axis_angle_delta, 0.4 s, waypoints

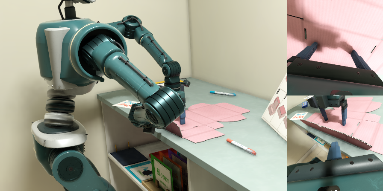R 289 -98 841, 62 61 -50, 70 -71 0, 0. L 419 17 815, 0 0 -100, 6 -100 0, 110. Base. Camera -323 -1408 1338, 38 89 -25, 91 -41 -8

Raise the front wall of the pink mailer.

right position: 1.3 0.8 0.4; rotation: -0.04 0.05 1.00 2.8; gripper: 0.0
left position: 0.1 -0.1 -1.0; rotation: 0.79 0.56 0.26 0.1; gripper: 11.0
base: 0.0 0.0 0.0
